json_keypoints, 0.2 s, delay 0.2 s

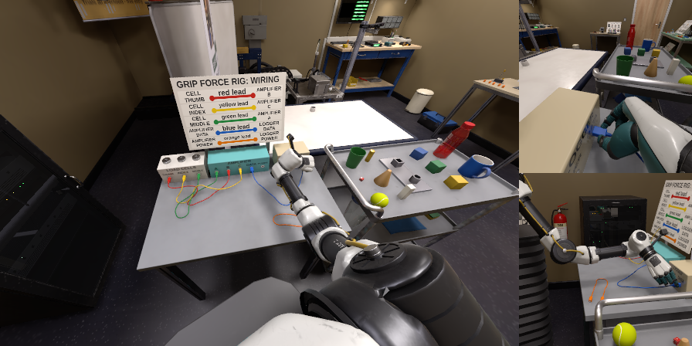R 530 -560 48, 53 -23 -82, -38 -92 1, 2, tips 14 35 123, 16 59 126, 7 45 62, -10 43 56, -22 42 51. Base. Camera 69 -47 650, 60 -35 -71, -50 -87 0
{"arm": {"points": [466.6, -532.4, 146.0, 534.5, -549.3, 47.9, 526.0, -569.8, 48.1], "thumb": [13.6, 34.9, 123.3], "index": [16.1, 59.4, 125.9], "middle": [6.8, 45.1, 62.4], "ring": [-9.9, 42.6, 56.2], "little": [-22.0, 41.7, 51.1]}, "base": [0.0, 0.0, 0.000]}

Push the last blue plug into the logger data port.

{"arm": {"points": [464.6, -530.7, 146.1, 534.5, -543.2, 48.1, 522.6, -572.0, 48.2], "thumb": [13.3, 26.6, 123.6], "index": [15.3, 66.7, 125.8], "middle": [6.8, 44.6, 64.9], "ring": [-9.9, 42.2, 57.1], "little": [-21.3, 41.0, 51.8]}}
